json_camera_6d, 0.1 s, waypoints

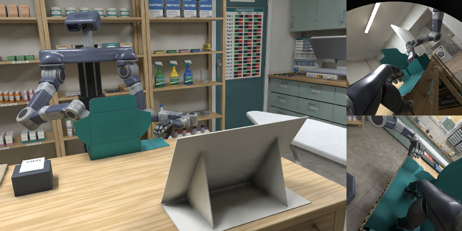R -321 155 1339, 5 97 25, 92 -13 36, 62, tips 16 7 124, 21 84 125, 5 83 125, -13 85 122, -27 87 109. L -70 109 1487, -54 77 -35, 49 62 61, 60, tips 15 -9 124, 21 -85 126, 4 -84 125, -12 -85 121, -27 -87 109. Base. Camera 1347, -3 -97 -25
{"right": {"position": [-0.321, 0.155, 1.339], "rotation": [-0.379, -0.211, 0.901, 0.924, -0.134, 0.358], "gripper": 0.062, "thumb": [0.016, 0.007, 0.124], "index": [0.021, 0.084, 0.125], "middle": [0.005, 0.083, 0.125], "ring": [-0.013, 0.085, 0.122], "little": [-0.027, 0.087, 0.109]}, "left": {"position": [-0.070, 0.109, 1.487], "rotation": [-0.686, -0.159, 0.710, 0.492, 0.618, 0.613], "gripper": 0.060, "thumb": [0.015, -0.009, 0.124], "index": [0.021, -0.085, 0.126], "middle": [0.004, -0.084, 0.125], "ring": [-0.012, -0.085, 0.121], "little": [-0.027, -0.087, 0.109]}, "base": [0.000, 0.000, 0.000]}

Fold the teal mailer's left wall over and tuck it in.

{"right": {"position": [-0.323, 0.166, 1.341], "rotation": [-0.381, -0.215, 0.899, 0.924, -0.124, 0.362], "gripper": 0.060, "thumb": [0.015, 0.010, 0.124], "index": [0.021, 0.085, 0.126], "middle": [0.004, 0.083, 0.125], "ring": [-0.013, 0.085, 0.122], "little": [-0.027, 0.087, 0.109]}, "left": {"position": [-0.104, 0.105, 1.462], "rotation": [-0.691, -0.166, 0.703, 0.484, 0.616, 0.622], "gripper": 0.060, "thumb": [0.015, -0.009, 0.125], "index": [0.021, -0.086, 0.126], "middle": [0.004, -0.084, 0.125], "ring": [-0.012, -0.085, 0.121], "little": [-0.027, -0.087, 0.109]}, "base": [0.000, 0.000, 0.000]}
